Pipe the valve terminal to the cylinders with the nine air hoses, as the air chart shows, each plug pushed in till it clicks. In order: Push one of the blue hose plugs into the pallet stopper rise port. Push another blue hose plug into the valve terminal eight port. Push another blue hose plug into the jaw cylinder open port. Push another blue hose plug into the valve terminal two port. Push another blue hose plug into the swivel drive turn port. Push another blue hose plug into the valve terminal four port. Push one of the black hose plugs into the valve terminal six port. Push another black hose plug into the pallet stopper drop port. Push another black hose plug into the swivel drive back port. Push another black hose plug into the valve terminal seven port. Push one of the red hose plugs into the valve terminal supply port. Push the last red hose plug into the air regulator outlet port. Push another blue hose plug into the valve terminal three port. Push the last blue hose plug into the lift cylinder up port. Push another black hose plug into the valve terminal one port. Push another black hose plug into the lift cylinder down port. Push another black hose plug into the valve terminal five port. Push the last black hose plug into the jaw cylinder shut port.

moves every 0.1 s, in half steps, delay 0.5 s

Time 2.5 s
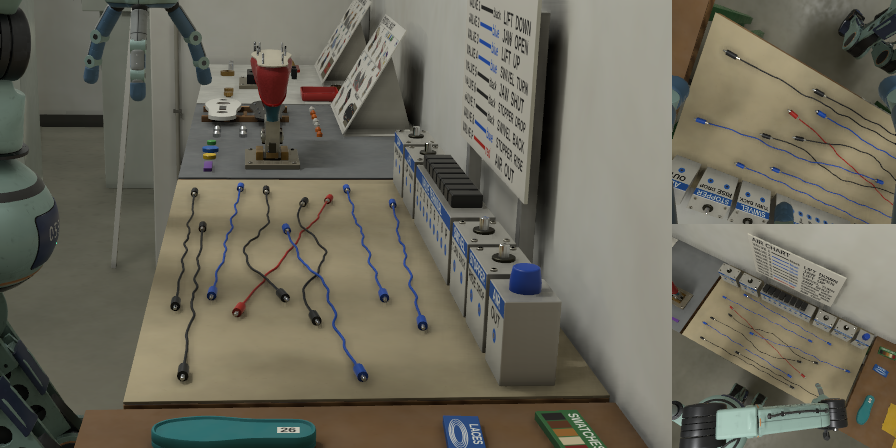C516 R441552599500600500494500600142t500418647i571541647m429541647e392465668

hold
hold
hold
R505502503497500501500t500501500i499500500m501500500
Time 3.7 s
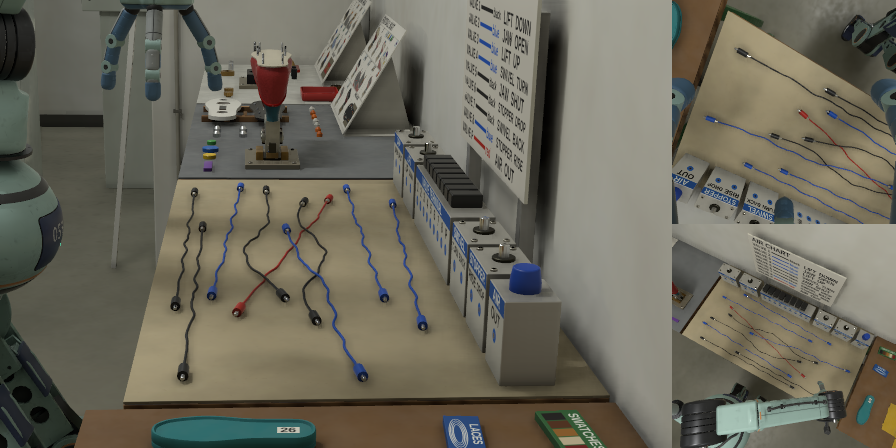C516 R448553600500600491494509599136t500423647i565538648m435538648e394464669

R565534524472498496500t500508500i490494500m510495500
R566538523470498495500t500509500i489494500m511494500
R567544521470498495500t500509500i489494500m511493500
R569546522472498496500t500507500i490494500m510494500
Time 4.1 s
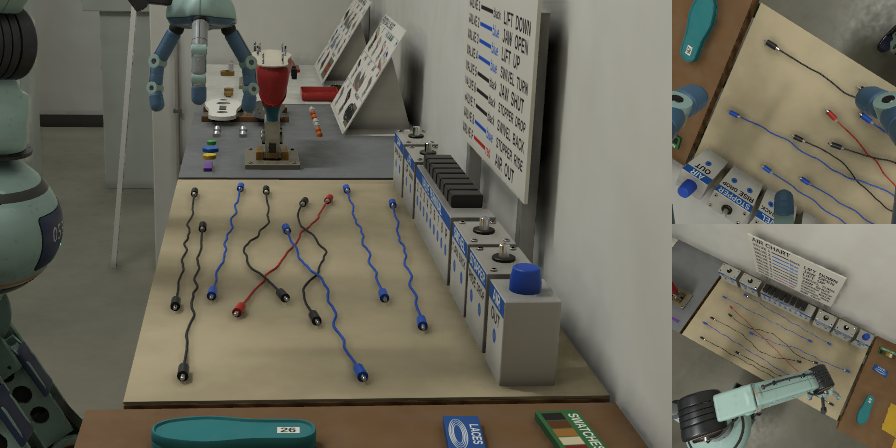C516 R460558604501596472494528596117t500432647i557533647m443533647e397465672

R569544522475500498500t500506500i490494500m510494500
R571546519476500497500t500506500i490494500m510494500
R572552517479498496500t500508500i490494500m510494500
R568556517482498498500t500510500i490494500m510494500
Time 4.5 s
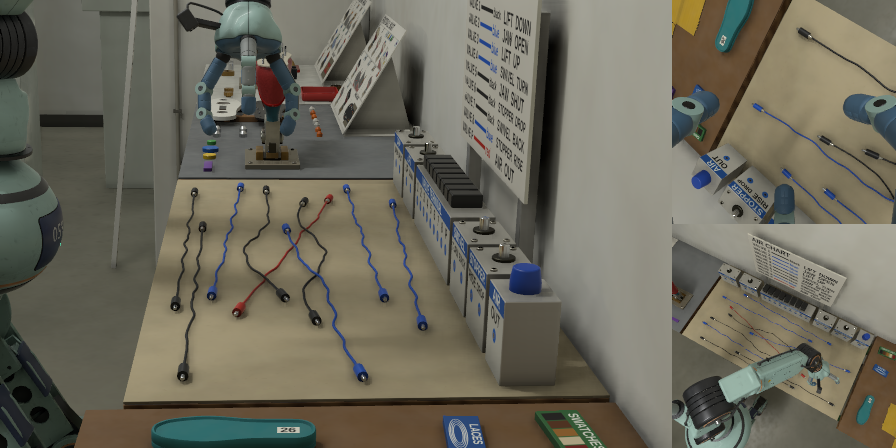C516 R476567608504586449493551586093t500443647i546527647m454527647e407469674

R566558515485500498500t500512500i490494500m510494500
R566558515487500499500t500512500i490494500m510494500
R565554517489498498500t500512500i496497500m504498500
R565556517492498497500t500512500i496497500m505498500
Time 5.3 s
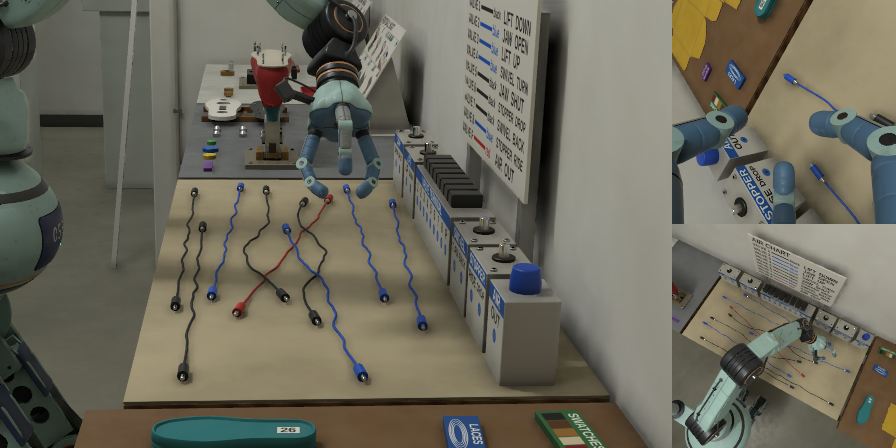C516 R507590616506569427494573568044t500465647i524514647m476514647e437492676

R545570504t500513495i487493493m513492493
R537560502t500501500i499500500m500499500
R529548499t500497502i506504503m494504503
R520532498i511506505m489506505
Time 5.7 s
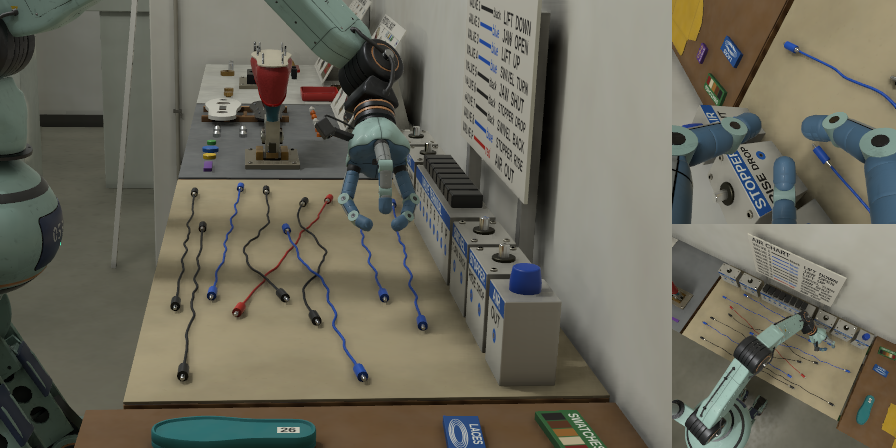C516 R518602618506567426494574567030t500473645i518510645m482511645e446504676

R513520499
R507510497
R503504499498500499500
hold
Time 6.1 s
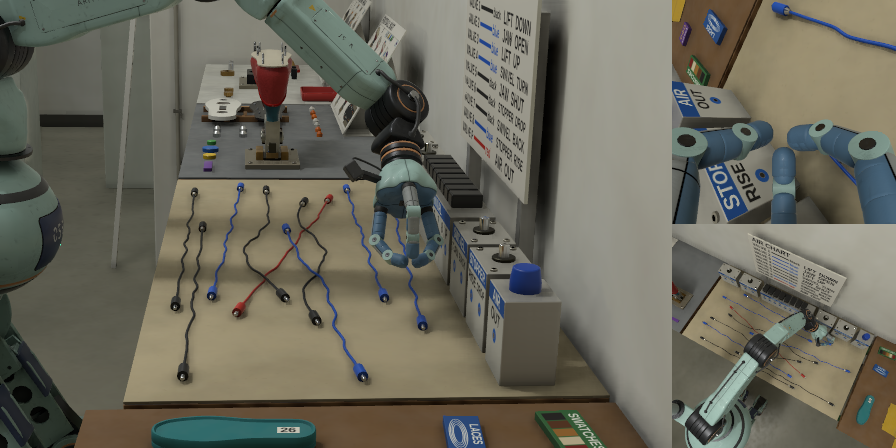C516 R528616619506567426494574567015t500481644i511507642m488507643e454521676

R500500500
Rt500501500
R500502500t500505498i494497498m506497498
R500508500t500503500i498499500m502499500
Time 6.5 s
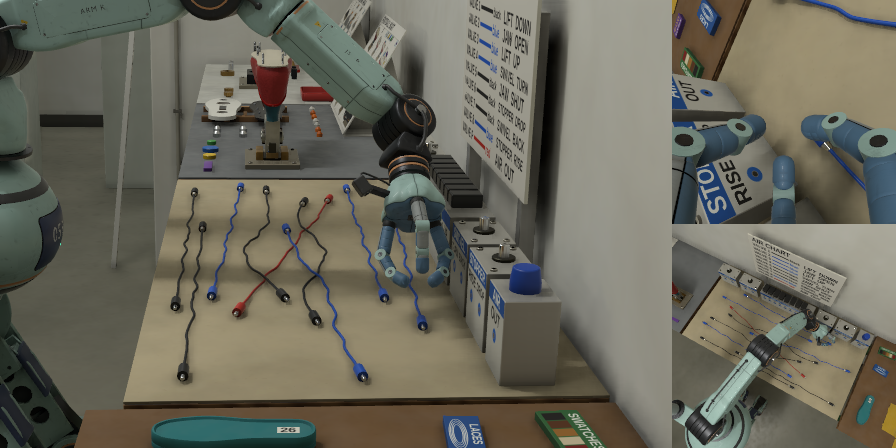C516 R530620618506567426494574567031t500476647i520512646m479512646e456528676

R501516498t500507498i492495497m508495497
R502524497497500501500t500498501i501501501m499501501
R504532498t500505498i493496497m507496497
R504538500497502501500t500498501i503502502m497502502
R503534499
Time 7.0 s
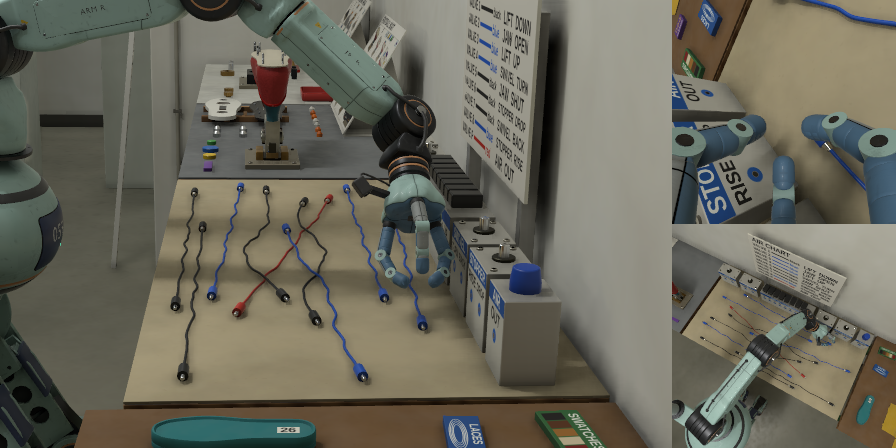C516 R530620618506567426495574567027t500478646i519511646m481511646e456529676

R500530500498500499500
R501520498498500499500
R503512499
hold
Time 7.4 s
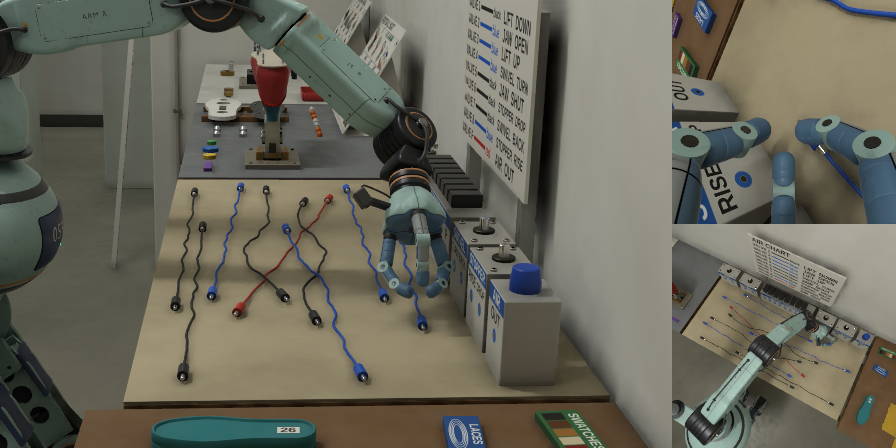C516 R531626618506566425494575566019t500481645i514508645m485508645e458535676

R500502500
hold
hold
hold
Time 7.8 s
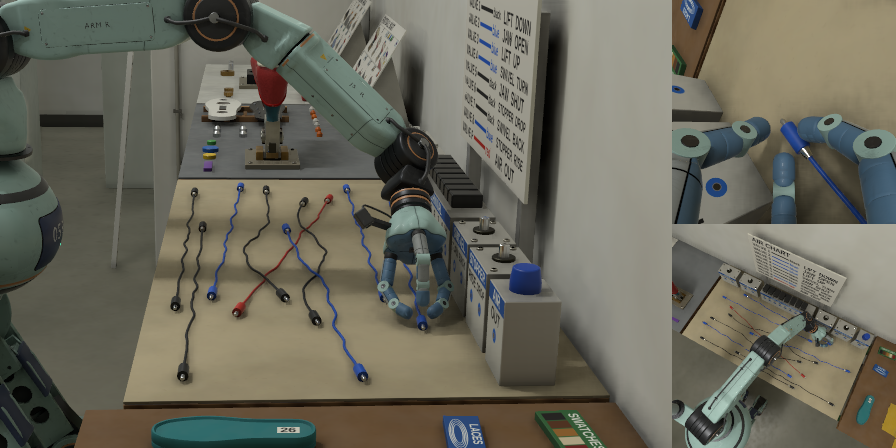C516 R531631618505565424495576565025t500480646i518510647m482510647e458540676

R500502500
R501502498
R501504498
R501504498
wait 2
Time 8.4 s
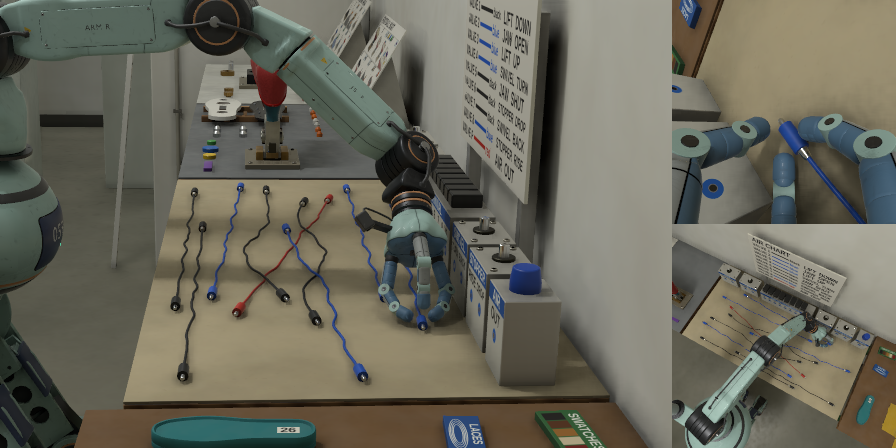C516 R531632618505565424495576565025t500479646i518511647m482510647e458541676

R500502500
hold
R502502501
R502502501
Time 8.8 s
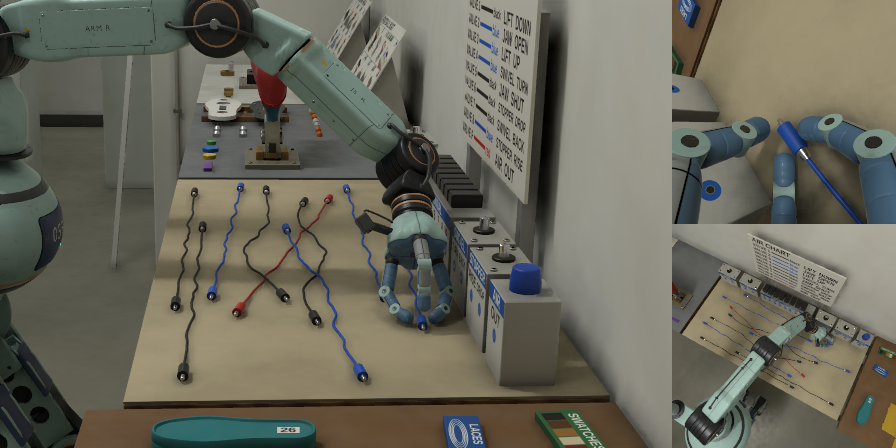C516 R532633617505565424495576565025t500479646i518511647m482510647e459542675

R500504500
hold
R500502500
hold
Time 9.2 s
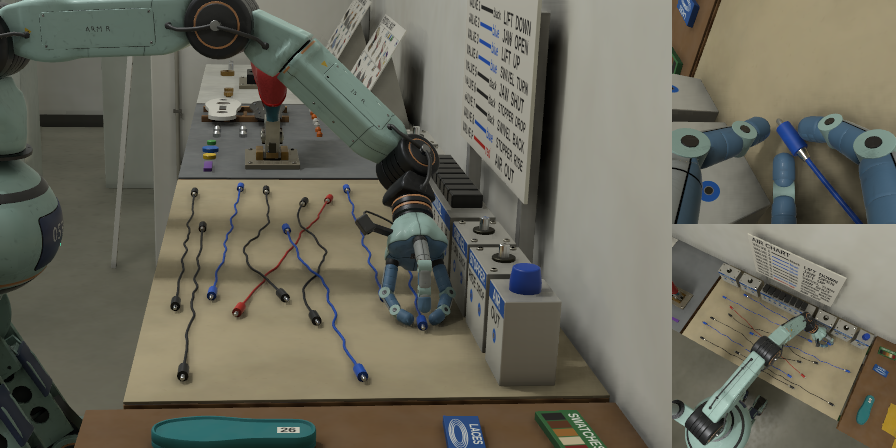C516 R532633617505565424495576565025t500479646i518511647m482510647e459542675

hold
Rt500502500i497499499m503499499
Rt500509496i488494494m512494494
Rt500516492i479488488m521488488
Rt500520489i475485483m525486483
Rt500513493i479489486m521489486
Rt500504498i483495490m517495490
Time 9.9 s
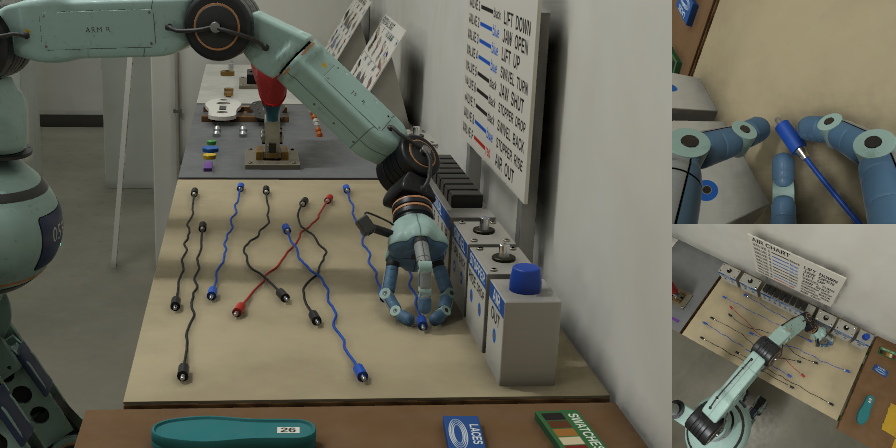C516 R532634617505565424495576565025t500479646i518510647m482510647e459542675

Rt500505498i481494488m520494488
R500502500t500506497i479493487m521493487
Rt500507497
Ri479493486
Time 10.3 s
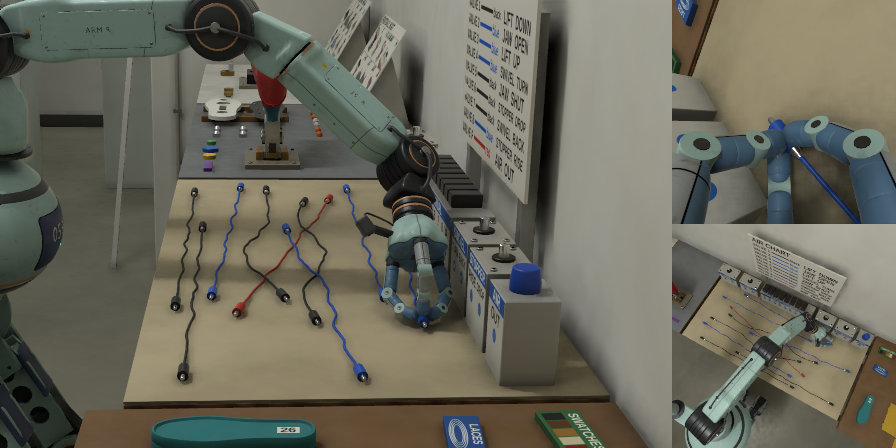C516 R532634617505565424495576565003t500494639i511502643m489502642e459542675

Rm521493486
hold
hold
R500498500
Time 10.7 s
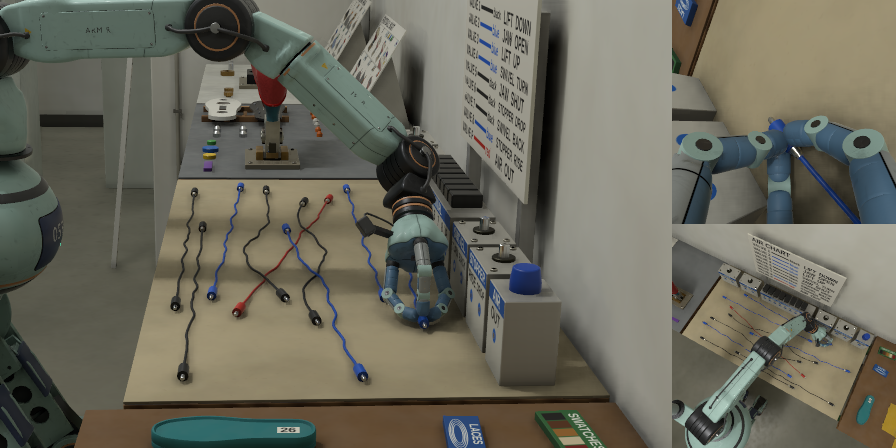C516 R532634617505565424495576565003t500494640i511502643m489502643e459543675

R500494500
R498490499
R497486498
R492478497
R488474500
R486474500
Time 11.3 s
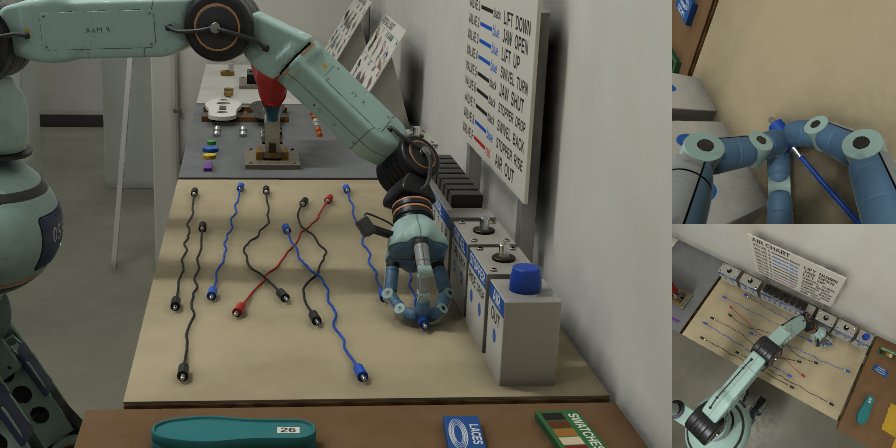C516 R532633617505565424495576565002t500495640i511502643m489502643e459542675

R484476499
R491484499
hold
R500500500
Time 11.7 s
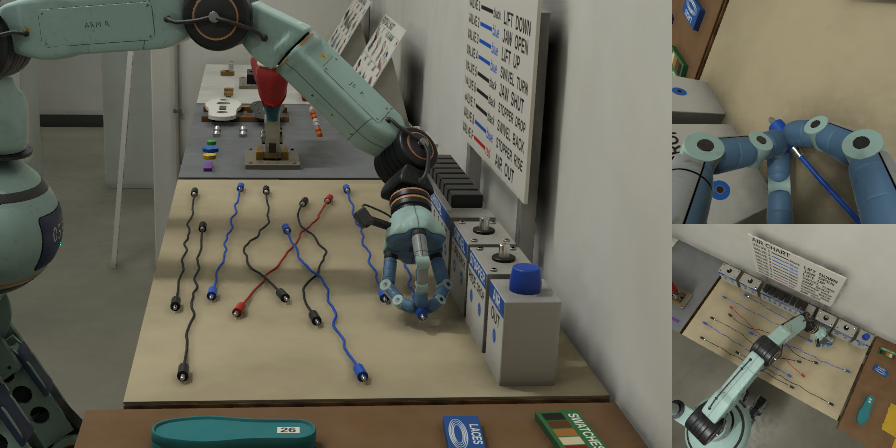C516 R531630617505565424495576565002t500495640i511502643m489502643e458539675

hold
hold
R496494500
R491488499
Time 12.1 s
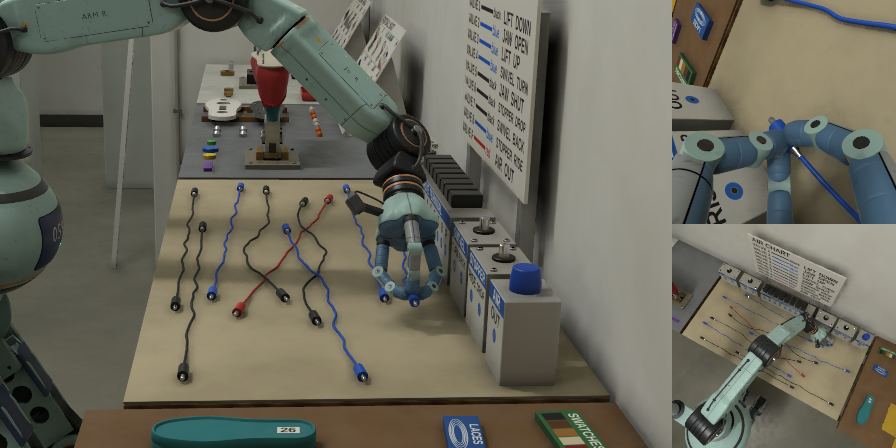C516 R528626617505565424495576565002t500495640i511502643m489502643e457532675

R481480500
R471472501
R465464499
R459462498500500500500
R454460497500498500500
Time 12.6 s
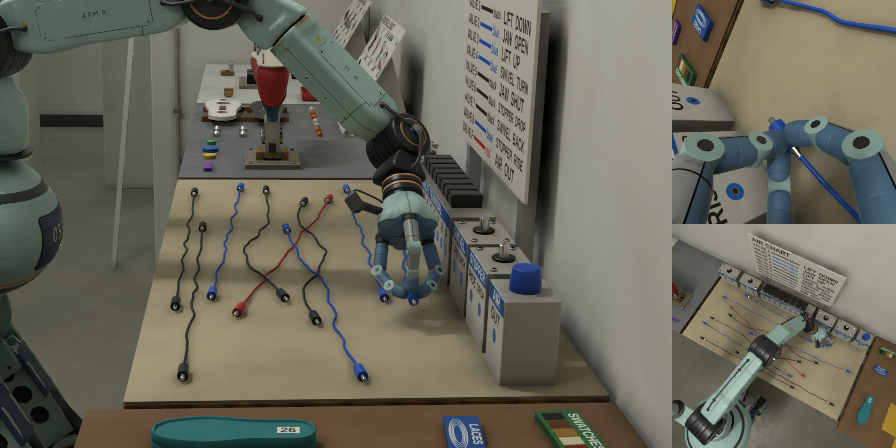C516 R527624617505565424495576565002t500495640i511502643m489502643e456530675

R451458500
R451458500502498501500
R453460496t500506496
R452460493502498501500
